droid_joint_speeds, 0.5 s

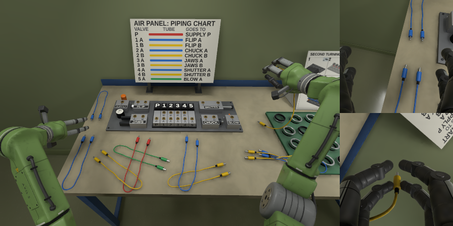R joints 32 5 59 80 68 -96 -28, 648 -373 308, 94 13 -32, 18 60 78, 7, tips 18 -12 147, 18 11 147, -18 12 146, -18 -12 146. L joints 34 -30 74 82 46 -94 100, 540 419 120, 75 15 -64, 20 -98 0, 126, tips 18 74 147, 18 -74 147, -18 -74 147, -18 74 147. Torso joints 669. Base. Head 0 46. Camera 114 0 637, 70 0 -72, 0 -100 0

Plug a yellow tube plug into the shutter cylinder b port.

[-0.03, -0.19, 0.08, 0.11, -0.04, -0.31, -0.03, 0.95, 0.000, 0.000, 0.000, 0.000, 0.000, 0.000, 0.000, 0.000, 0.000, 0.000, 0.000, 0.002, 0.00, 0.00, 0.00, 0.00, 0.00, 0.00, 0.00, 0.00, 0.000, 0.000, 0.000, 0.000, 0.000, 0.000, 0.000, 0.000, 0.000, 0.000, 0.000, 0.000, 0.000, 0.000, 0.000, 0.000, 0.00, 0.00]
